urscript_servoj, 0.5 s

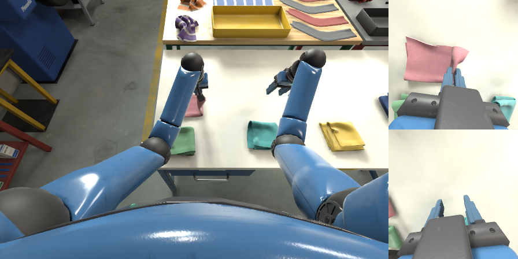R joints 20 34 81 12 -106 -16, 633 -371 911, 22 14 -97, 1 -99 -14, 50. L joints -23 34 82 0 -98 26, 634 -19 909, 28 -11 -95, 3 -99 12, 8. Torso joints 636. Base. Head 0 62. Camera 95 0 1543, 47 0 -88, 0 -100 0
servoj([0.3534, 0.6014, 1.4195, 0.2132, -1.8549, -0.2709]) # right
rq_move(118) # right
servoj([-0.4039, 0.5880, 1.4264, -0.0079, -1.7114, 0.4506]) # left
rq_move(232) # left
set_torso([0.636])
set_base([0.000, 0.000, 0.0000])
set_head([-0.0003, 1.0785])

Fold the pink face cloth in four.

servoj([-0.2426, 0.4972, 1.5447, 0.1654, -1.7069, 0.3400]) # left
rq_move(242) # left
set_base([0.000, 0.000, 0.0003])
